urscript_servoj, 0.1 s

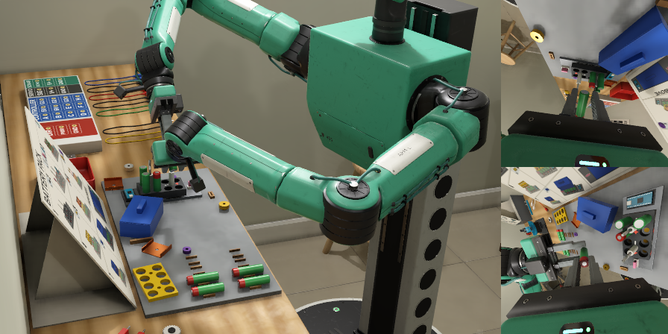R joints -50 116 47 123 126 -36 55, 516 -195 1017, 22 67 -71, -22 -67 -71, 17. L joints 82 15 -81 91 -70 60 -40, 532 -155 981, -23 -67 -71, 95 -32 0, 27. Torso joints 579. Camera 1294 1138 1767, -53 -71 -46, -81 59 3
servoj([-0.8750, 2.0331, 0.8225, 2.1399, 2.1978, -0.6225, 0.9522]) # right
rq_move(216) # right
servoj([1.4389, 0.2635, -1.4210, 1.5831, -1.2265, 1.0454, -0.6935]) # left
rq_move(193) # left
set_torso([0.579])

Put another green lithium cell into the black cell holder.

rq_move(255) # right
servoj([1.4396, 0.2661, -1.4197, 1.5844, -1.2246, 1.0473, -0.6939]) # left
rq_move(181) # left
